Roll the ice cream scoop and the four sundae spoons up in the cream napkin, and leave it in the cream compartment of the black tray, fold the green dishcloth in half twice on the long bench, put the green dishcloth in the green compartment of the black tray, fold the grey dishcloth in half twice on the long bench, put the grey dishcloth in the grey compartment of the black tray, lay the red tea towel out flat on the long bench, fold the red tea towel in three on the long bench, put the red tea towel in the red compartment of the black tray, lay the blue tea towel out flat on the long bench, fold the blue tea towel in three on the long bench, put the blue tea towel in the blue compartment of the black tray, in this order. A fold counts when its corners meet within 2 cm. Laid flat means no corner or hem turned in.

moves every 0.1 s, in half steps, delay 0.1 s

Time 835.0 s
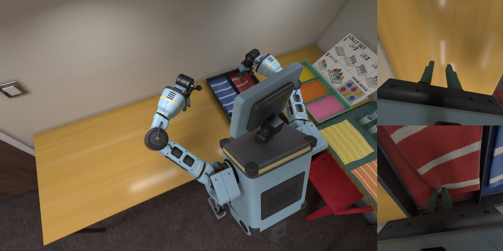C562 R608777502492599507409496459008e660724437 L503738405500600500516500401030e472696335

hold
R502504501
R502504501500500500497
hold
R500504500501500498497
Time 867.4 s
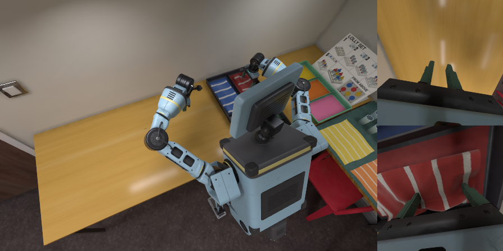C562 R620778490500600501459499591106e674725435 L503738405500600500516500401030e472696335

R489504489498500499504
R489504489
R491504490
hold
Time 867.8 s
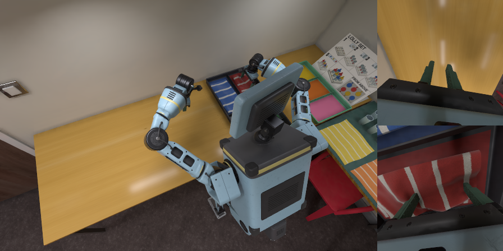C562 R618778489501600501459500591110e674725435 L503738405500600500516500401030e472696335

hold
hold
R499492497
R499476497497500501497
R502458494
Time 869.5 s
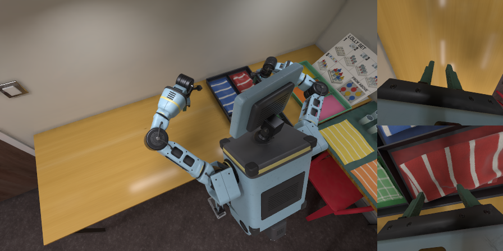C562 R631767469500600500459500591080e695721427 L503738405500600500516500401030e472696335

hold
hold
R501506503
R503510508
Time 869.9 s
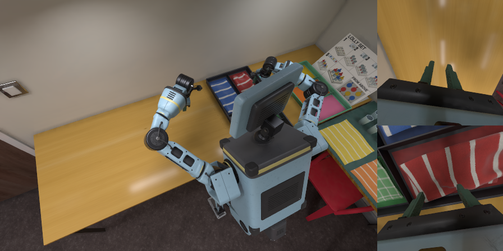C562 R631767469500600500459500591080e695721428 L503738405500600500516500401030e472696335

R506518513
R507522516
R508524514e500500500
R506524511
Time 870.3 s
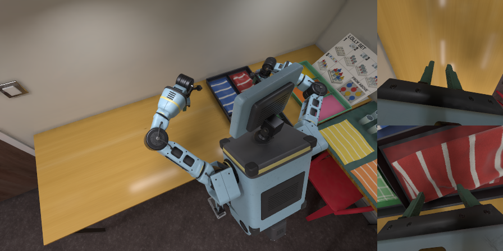C562 R632771472500600499459500591080e695723428 L503738405500600500516500401030e472696335

R503526508
R501532503
R502524501
R503514499
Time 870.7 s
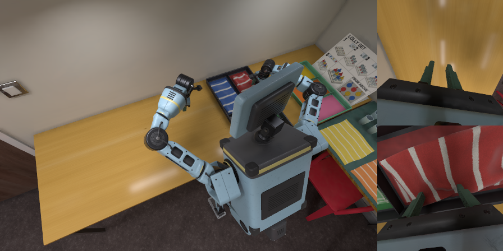C562 R633777473500600499459501591080e695724428 L503738405500600500516500401030e472696335

R503506499
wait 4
R500502500
hold
R500504500
hold
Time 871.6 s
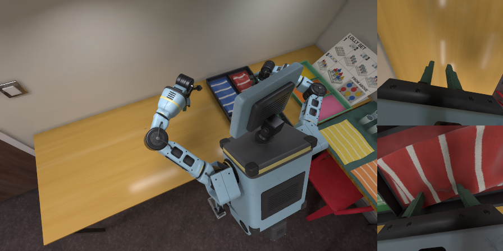C562 R634778473500600500459500591080e696725428 L503738405500600500516500401030e472696335

R500504500
R500504500500500500505
R499504497
R500504496500500500507
R498504493
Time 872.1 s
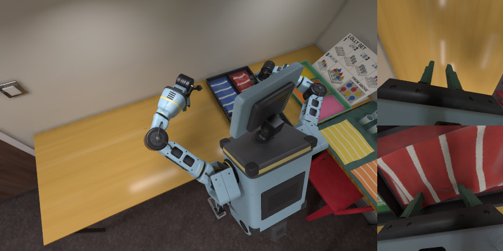C562 R633778473500600500459500591088e696725427 L503738405500600500516500401030e472696335

R498504493498500499504
R498504493
R498504493498500499505
R500504494
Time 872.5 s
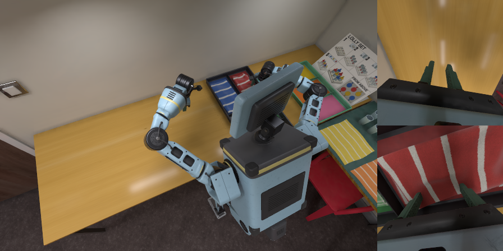C562 R633778472500600500459500591096e696725427 L503738405500600500516500401030e472696335

R500504494500500500505
R498504493
R498504493498500499504
R498504493
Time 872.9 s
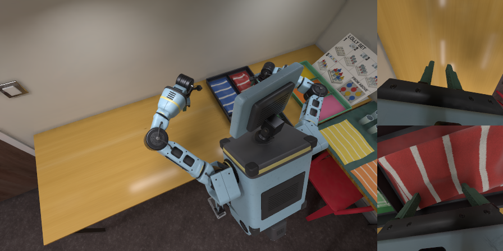C562 R633778471500600500459500591105e697725427 L503738405500600500516500401030e472696335

R498504493500500500505
R500502494
R500504494
hold
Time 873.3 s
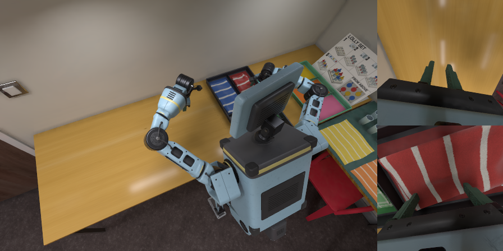C562 R633778469500600500460500591109e697725427 L503738405500600500516500401030e472696335

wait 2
R500502500
R497504503
R496504505
R493504508
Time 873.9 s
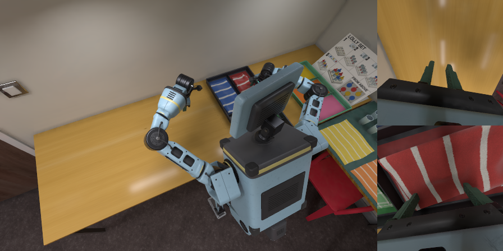C562 R633778469500600500460500591109e697725427 L503738405500600500516500401030e472696335

R492504510
R492504510
R492504510
R493504508
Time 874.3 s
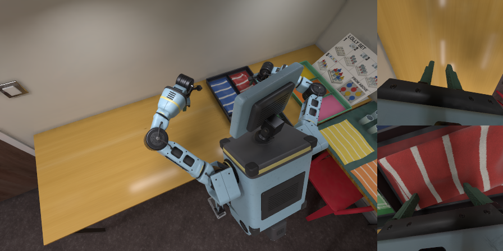C562 R631778471500600500460500591110e695725428 L503738405500600500516500401030e472696335

hold
hold
hold
R497488501
R497472501499498502497
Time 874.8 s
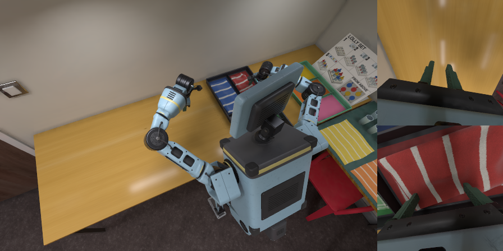C562 R630778472500600500459500591110e694725428 L503738405500600500516500401030e472696335

R496456500499494502500
R495450496500490500497
R495462496503480499500
R495478496502470501496
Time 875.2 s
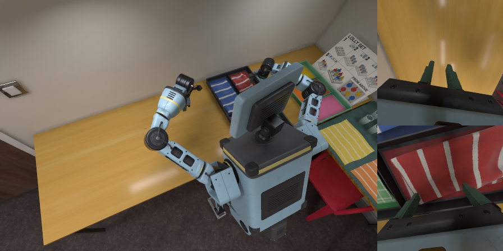C562 R630770472500600500456500590105e693722429 L503738405500600500516500401030e472696335

R497486497502466501500
R497486497502464501496
R495486496502464501500
R495486496502466501496
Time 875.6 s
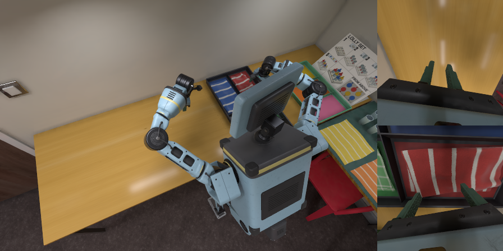C562 R629766471499600502435498576097e693721428 L503738405500600500516500401030e472696335

R495488496503466499500
R495492496503466499494
R497496497503464499500
R498500499503464499494
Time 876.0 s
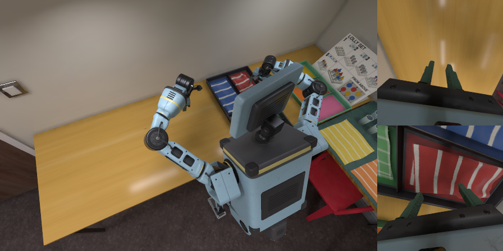C562 R628763470499600503418497557087e693721428 L503738405500600500516500401030e472696335

R498500499503466499500
R498500499503466499495e503492499
R499498497504466500500
R499498497504466500494
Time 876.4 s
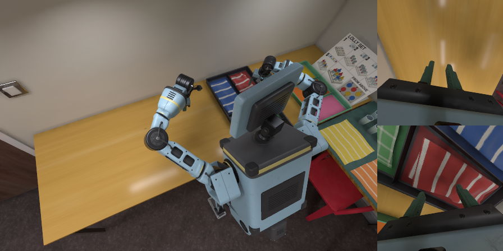C562 R627763470498600505405497533076e694720428 L503738405500600500516500401030e472696335

R498498499503466499500
R498500499503464499494
R496500499503464499500
R497500497503466499495
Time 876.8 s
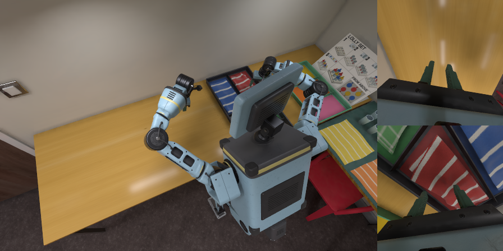C562 R627763469497600507400497506064e694720428 L503738405500600500516500401030e472696335

R496502499503466499500
R498502499503466499494
R498502499503466499500
R499500497503466499497
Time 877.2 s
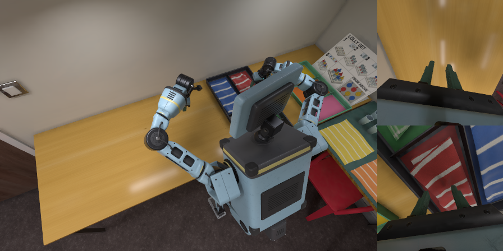C562 R626763469496600508402498480053e695721428 L503738405500600500516500401030e472696335

R499500497503472499500
R498500499503480499500
hold
hold
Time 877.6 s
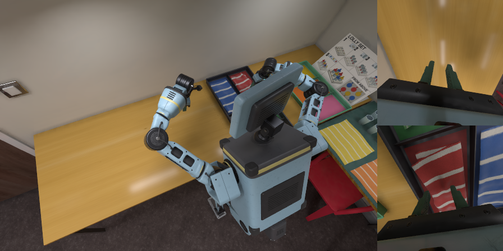C562 R626763468495599509408500460050e695721427 L503738405500600500516500401030e472696335

R504500489498502499500
R512502475496504499505
R520502460496506499500
R526504450494508498506e533496481
